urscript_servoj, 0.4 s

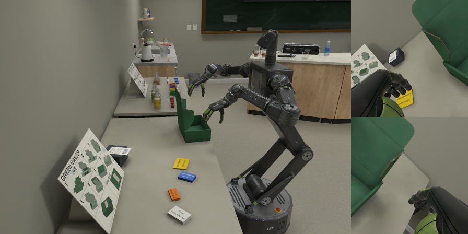R joints 51 69 -45 133 52 -76 50, 443 -253 1003, 12 2 -99, 98 14 12, 88, tips 15 -5 124, 21 98 126, 4 99 125, -12 99 121, -27 98 106. L joints 56 71 -51 132 53 -73 51, 444 247 1005, 12 -1 -99, -98 14 -12, 70, tips 15 -4 125, 21 -89 126, 4 -89 126, -13 -90 122, -27 -92 108. Torso joints 423. Base. Camera 820 1635 1610, -11 -92 -38, -99 12 -1
servoj([0.8948, 1.2003, -0.7855, 2.3129, 0.9094, -1.3209, 0.8680]) # right
rq_move(21) # right
set_thumb([0.015, -0.005, 0.124]) # right
set_index([0.021, 0.098, 0.126]) # right
set_middle([0.004, 0.099, 0.125]) # right
set_ring([-0.012, 0.099, 0.121]) # right
set_little([-0.027, 0.098, 0.106]) # right
servoj([0.9769, 1.2353, -0.8860, 2.3076, 0.9230, -1.2732, 0.8880]) # left
rq_move(69) # left
set_thumb([0.015, -0.004, 0.125]) # left
set_index([0.021, -0.089, 0.126]) # left
set_middle([0.004, -0.089, 0.126]) # left
set_ring([-0.013, -0.090, 0.122]) # left
set_little([-0.027, -0.092, 0.108]) # left
set_torso([0.423])
set_base([0.000, 0.000, 0.0000])

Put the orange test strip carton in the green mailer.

servoj([0.8995, 1.1938, -0.7866, 2.3172, 0.9065, -1.3315, 0.8722]) # right
set_thumb([0.015, -0.004, 0.124]) # right
set_index([0.021, 0.097, 0.126]) # right
set_little([-0.028, 0.098, 0.105]) # right
servoj([0.9733, 1.2449, -0.8839, 2.3081, 0.9274, -1.2636, 0.8857]) # left
set_thumb([0.015, -0.004, 0.124]) # left
set_base([-0.007, 0.061, 0.0038])
